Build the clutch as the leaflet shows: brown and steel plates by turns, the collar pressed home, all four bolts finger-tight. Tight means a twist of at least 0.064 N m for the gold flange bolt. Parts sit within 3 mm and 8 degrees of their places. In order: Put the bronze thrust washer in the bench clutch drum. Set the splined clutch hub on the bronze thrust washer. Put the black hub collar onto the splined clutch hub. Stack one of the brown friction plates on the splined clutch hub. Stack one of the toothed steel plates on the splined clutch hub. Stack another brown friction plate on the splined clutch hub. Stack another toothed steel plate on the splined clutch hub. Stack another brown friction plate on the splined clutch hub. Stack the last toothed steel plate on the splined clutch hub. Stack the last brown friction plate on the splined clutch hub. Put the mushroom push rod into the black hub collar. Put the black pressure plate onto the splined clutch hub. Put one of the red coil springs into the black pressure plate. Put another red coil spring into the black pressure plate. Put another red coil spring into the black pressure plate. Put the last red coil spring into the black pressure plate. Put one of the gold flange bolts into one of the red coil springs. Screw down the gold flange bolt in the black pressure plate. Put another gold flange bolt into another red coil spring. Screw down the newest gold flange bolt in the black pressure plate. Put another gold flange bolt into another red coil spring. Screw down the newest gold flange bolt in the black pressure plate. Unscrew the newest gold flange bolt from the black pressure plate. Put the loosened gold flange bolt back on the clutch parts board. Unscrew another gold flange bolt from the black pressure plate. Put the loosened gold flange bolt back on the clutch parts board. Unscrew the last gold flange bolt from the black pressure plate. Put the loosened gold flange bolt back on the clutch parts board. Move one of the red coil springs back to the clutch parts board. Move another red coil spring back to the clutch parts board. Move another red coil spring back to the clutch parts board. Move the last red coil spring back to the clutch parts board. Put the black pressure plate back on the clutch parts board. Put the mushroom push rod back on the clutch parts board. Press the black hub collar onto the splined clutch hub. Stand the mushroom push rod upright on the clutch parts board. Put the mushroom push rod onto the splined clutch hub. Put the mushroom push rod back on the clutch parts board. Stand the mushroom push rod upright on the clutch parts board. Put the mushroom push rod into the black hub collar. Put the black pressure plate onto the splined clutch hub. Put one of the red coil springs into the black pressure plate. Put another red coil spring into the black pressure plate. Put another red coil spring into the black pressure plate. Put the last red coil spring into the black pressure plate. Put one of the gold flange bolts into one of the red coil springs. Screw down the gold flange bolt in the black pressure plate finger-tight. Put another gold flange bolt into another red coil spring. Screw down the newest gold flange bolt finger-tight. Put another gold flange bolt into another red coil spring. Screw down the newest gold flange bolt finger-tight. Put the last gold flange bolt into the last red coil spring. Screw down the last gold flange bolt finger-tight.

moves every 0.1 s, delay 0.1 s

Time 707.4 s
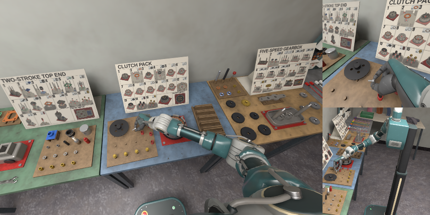C553 R469671343443581483472500596002t515534624i516559626m507544567r490540559l479540554e573617286 E489553

R499495499500499499500
R499492499501499497500
R497490498505498491500m500500498r500501499l500501499
R495491497508497484500
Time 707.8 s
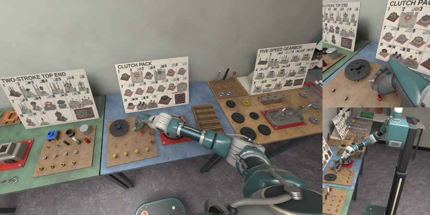C553 R469669343447583484471500596002t515534624i516559626m507544565r490541558l479541552e572616287 E489553

R494492498509497480500e485497513
R494494498510497479500e482495515
R494495498510497479500
R495495497510497479500t500506498i501494498m500500501r499501500l500500501
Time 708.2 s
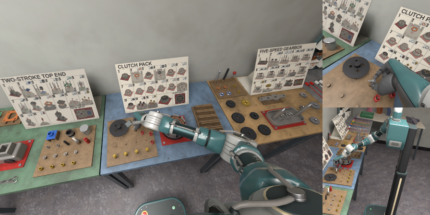C553 R467666343473596494466496594002t515534624i516559626m507544563r490542557l478542551e565615292 E489553

R495496497510496479500t500505499i501495499m500500502r499500501l500499502
R494497497509496479500m500500503r500500502
R494498498509497479500m500500503r500499502l501499502
R494498497510497479500r500500502
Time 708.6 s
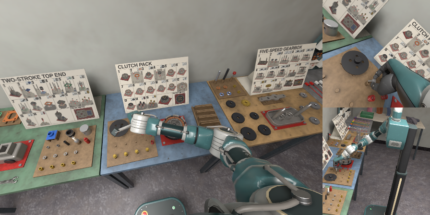C553 R467665343500600505460496591003t515534625i516559626m507544565r490542558l478541553e557615296 E489553

R494499496510496479500e471494511
R494499497509496479500
R495502498508497481500
R496504497507498484500
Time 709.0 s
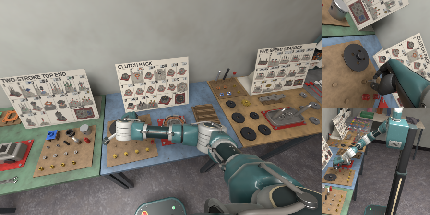C553 R466665342534592521453497588003t515534625i516559626m507544567r490542560l479540554e542612300 E489553

R497502498505498491500
R498500498502499497500
R500500499
hold
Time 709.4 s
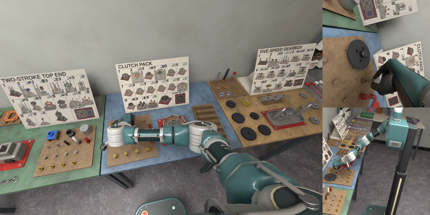C553 R466665342544586526451498587003t515534625i516559626m507544567r490542560l479540554e539612301 E489553

hold
R499501498501500500500
R498503497502500501500
R498503497502500501500
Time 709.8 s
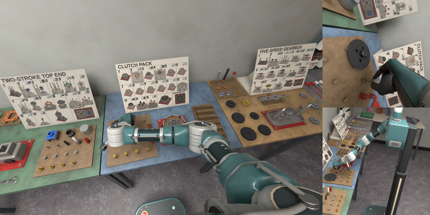C553 R466666342543586527451497587003t515534625i516559626m507544567r490542560l479540554e539613300 E489553

R499503498502500501500
R499504498
R500504499
R499500499
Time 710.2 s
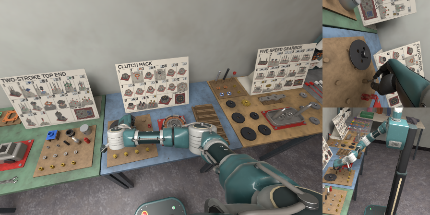C553 R465667342542586529451495587003t515534625i516559626m507544567r490542560l479540554e539613299 E489553

R500499499t502505499m500499501
hold
hold
hold
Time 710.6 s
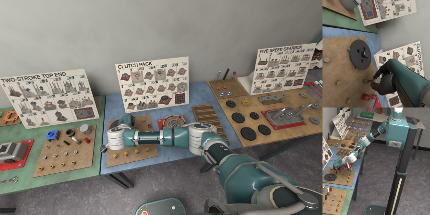C553 R465667342542586529451495587002t515534625i516559626m507544568r490542560l479540554e539613299 E489553

hold
hold
R499499498
hold
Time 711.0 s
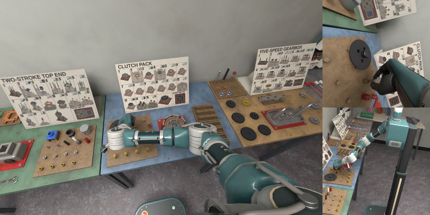C553 R465667342542586529451495587002t515534625i516559626m507543568r490542560l479540554e539613299 E489553

R498499498
hold
hold
hold
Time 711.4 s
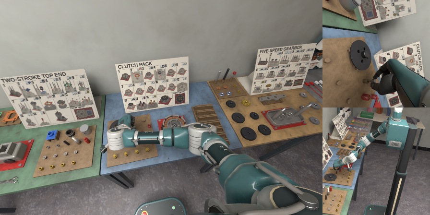C553 R465667341542586529451495587002t516534625i516559626m507543568r490542560l479540554e539613299 E489553

R500500499
R500501499
R500502499
R499502499
R499499499
R500499499
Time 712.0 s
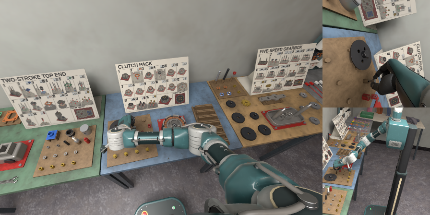C553 R465668342542586529451495587002t515534625i516559626m507543568r490542560l479540554e539613299 E489553

hold
hold
hold
hold
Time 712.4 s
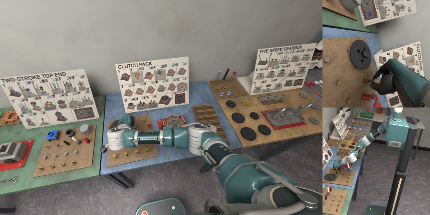C553 R465667342542586529451495587002t516534625i516559626m507543568r490542560l479540554e539613299 E489553

R500499498
hold
R500499498
hold
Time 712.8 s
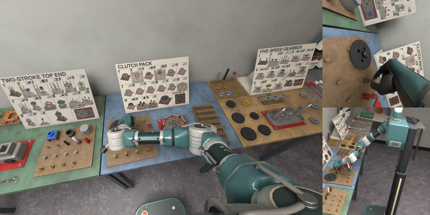C553 R465667341542586529451495587002t516534625i516559626m507543568r490542560l479540554e539613299 E489553

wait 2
R499500499
R499502499
R499503499
R500504499
R500504499
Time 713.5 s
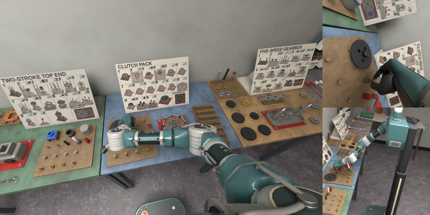C553 R465668341542586529451495587002t516534625i516559626m507543568r490542560l479540554e539614299 E489553

R500504499
R499503499
R499503499
R499503499
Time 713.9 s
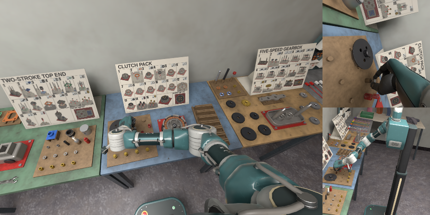C553 R465670341542586529451495587002t516534625i516559626m507543568r490542560l479540554e539614298 E489553

R499504499
hold
R500501499
hold
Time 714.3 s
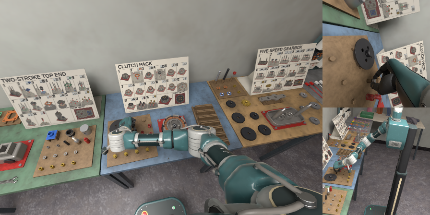C553 R465671341542586529451495587002t516534625i516559626m507543568r490542560l479540554e539615298 E489553

hold
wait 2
R500500499
hold
hold
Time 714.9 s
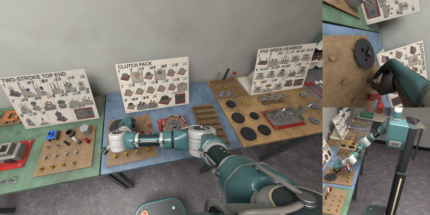C553 R465672341542586529451495587002t516534625i516559626m507543568r490542560l479540554e539615298 E489553

R499500499t500503499i500496498
Rt500501500i500499500
Rt500499500i500501500
Rt500499500i500501500
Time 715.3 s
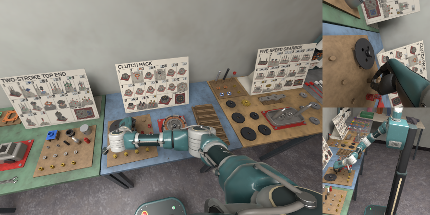C553 R465672341542586529451495587003t516534625i516560626m507543568r490542560l479540554e539615298 E489553

Rt500498500i500502500
Rt500498500i500503500
Rt500495500i499506500m500500501r500500501l500500501
Rt500495500i499506500m500500502r500500502l500500502
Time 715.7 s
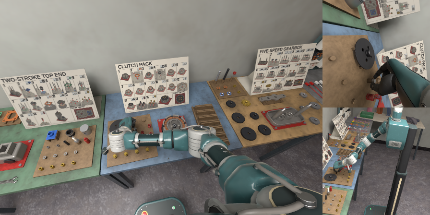C553 R465672341542586529451495587006t515531625i516562626m507543568r490542560l479540554e539615298 E489553

Rl500500503
Ri500501499m499500502r500500502l500500502
Rm499500502r500500502l500500502
Rm500500502r500500502
Rm500500502r500500502
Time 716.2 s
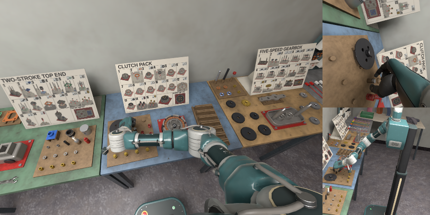C553 R465672341542586529451495587013t515527625i515566625m506543572r490542564l478540558e539615298 E489553

Rm500500502l500499501
R500498499t500500499m500500502r500499501
R499494498r500499501l501499501
R498490498
R497486497
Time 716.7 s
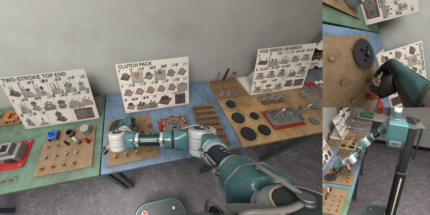C553 R465669341542586529451495587013t515527624i515567625m506543574r490541565l479539559e539614298 E489553

R497482497500499500500
R499480499495494504500
R502479501489488508500
R504484502486485511500e536486511
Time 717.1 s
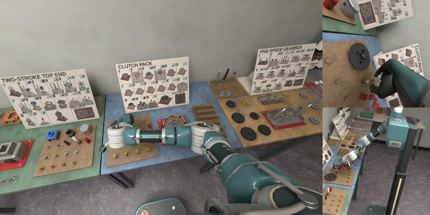C553 R465661341534590526444498583013t515527624i515567625m507543574r490540566l479539559e545612301 E489553

R504491502486484512500
R504496503485484513500
R503499503485484513500
R503504503486484512500
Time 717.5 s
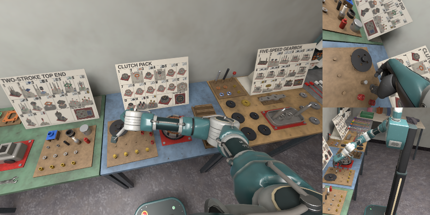C553 R465659342512599511426502567013t515527624i515567625m507543574r490540566l479539559e559607303 E489553

R502509502488486511500
R501508501492492507500
R500503500497497503500
hold
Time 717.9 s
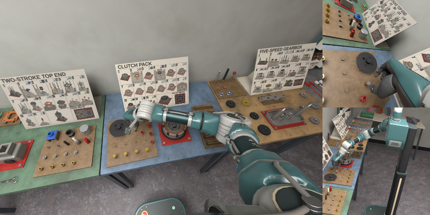C553 R465662342501600500417500556013t515527624i515567625m507543574r490540566l479539559e563604303 E489553

hold
R501512499
R501524499
R500524498
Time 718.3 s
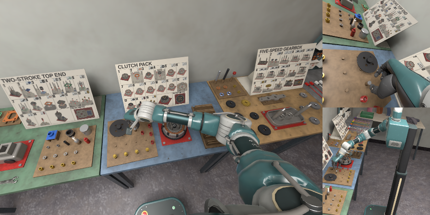C553 R466665342501600500417500556013t515527624i515567625m507543574r490540566l479539559e564605303 E489553

R500517498
R499508499
hold
R499499499
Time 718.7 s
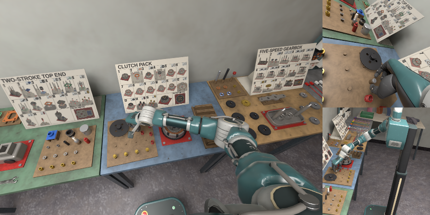C553 R466672342501600500417500556013t515527624i515567625m507543574r490540566l479539559e562608301 E489553

hold
Rt500501500i500499500
Rt500504500i500496500
hold
Rt500503500i500496500
Rt499503500i500496500
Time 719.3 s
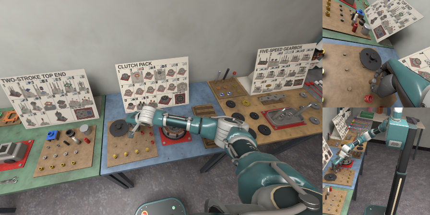C553 R466672342501600500417500556009t515530624i515564625m507543574r490540566l479539559e562608301 E489553

Ri500496500
Rt500503500i501496500
Rt500503500i500496500
Rt500501499i500498499
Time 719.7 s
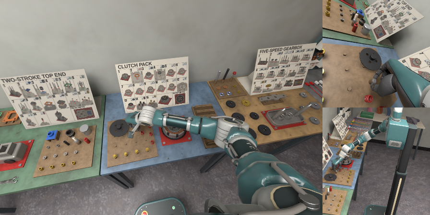C553 R466672342501600500417500556004t515532624i516560625m506543574r490540566l479539559e562608301 E489553

Rt501505499i501494498m500500498r500500498l500500498
R500499499m500500497r500500497
R500490498t501506499m500500497l501500497
R502479499500499500500m500500497r500500497
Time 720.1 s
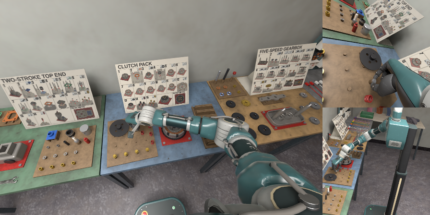C553 R466671342501600500417500556003t515533624i516559625m507544572r490540564l479539558e562608301 E489553

R515473500500494500500m500500497r500500497l501501498e520480509
R530472500500488500500m500500497l500500498
R541477501499483500500m500500497r500501498l500500498
R547483501499481500500
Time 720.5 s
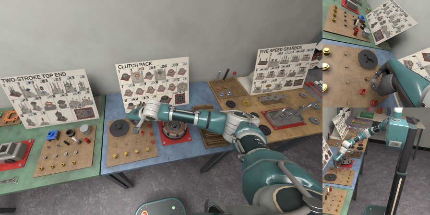C553 R475660342500600501411500546003t515533624i516559625m507544568r490540560l479539555e575597304 E489553

R550487501500480500500t501506498m500500497r500501498l500501499
R550488501500479499500
R550488502499479499500
R550490501499479500500
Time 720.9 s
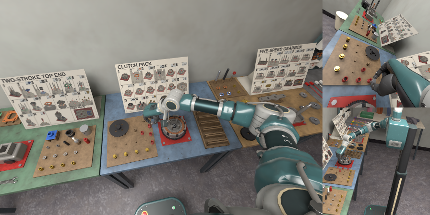C553 R496654343501600501402500518003t515534624i516559625m507544565r490541559l479540553e590586300 E489553

R550494501499480500500
R547500501499481500500
R536510501500485500500
R523518500500490499500
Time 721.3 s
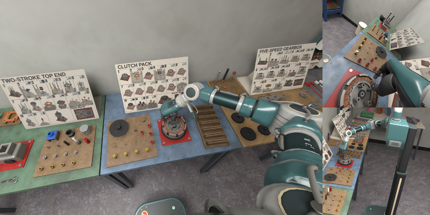C553 R516653343499600501401500490003t515534624i516559625m507544565r490541558l479540553e597584295 E489553

R510514500
R502504500
R500500499500500500500
R500499498
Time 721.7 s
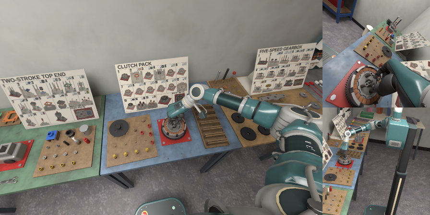C553 R521658343500600500401500483003t515534624i516559625m507544565r490541558l479540553e597585295 E489553

hold
R499500499
R500502499
R501504499499500501500
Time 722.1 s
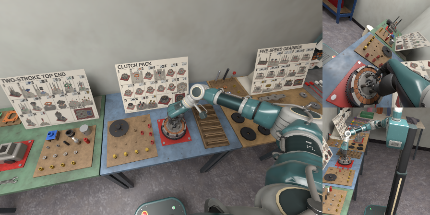C553 R521658344500600500401500483003t515534624i516559625m507544565r490541558l479540553e597585295 E489553

R501504499
R500504499
R499505499
R499505499
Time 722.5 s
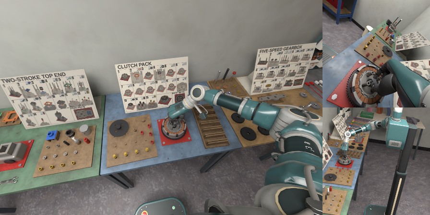C553 R521660343499600499401499483003t515534624i516559625m507544565r490541558l479540553e597586294 E489553

R499505499
R499499498
hold
R500497499
